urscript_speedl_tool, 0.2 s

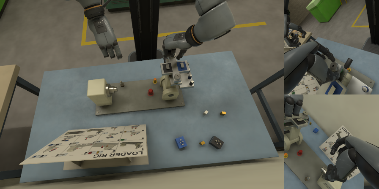R -133 435 370, 0 100 0, 35 0 -94, 17, tips 17 23 107, 26 69 109, 6 44 75, -13 40 66. L 100 474 381, 1 100 0, 92 -1 -38, 20, tips 18 -20 124, 26 -70 125, 6 -44 66, -13 -41 60. Base. Camera 752, -5 92 40, 100 5 0

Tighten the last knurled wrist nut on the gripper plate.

speedl(in_tool([0.000, 0.000, 0.000, 0.00, 0.00, 0.00]), a=5) # right
rq_move(211) # right
set_thumb([0.000, 0.000, 0.000]) # right
set_index([0.000, 0.000, 0.000]) # right
set_middle([0.000, 0.000, 0.000]) # right
set_ring([0.000, 0.000, 0.000]) # right
speedl(in_tool([-0.001, 0.010, 0.001, 0.00, 0.00, -1.86]), a=5) # left
rq_move(198) # left
set_thumb([0.000, -0.008, 0.000]) # left
set_index([0.000, 0.000, 0.000]) # left
set_middle([0.000, 0.001, 0.020]) # left
set_ring([0.001, 0.005, 0.014]) # left
set_base([0.000, 0.000, 0.00])
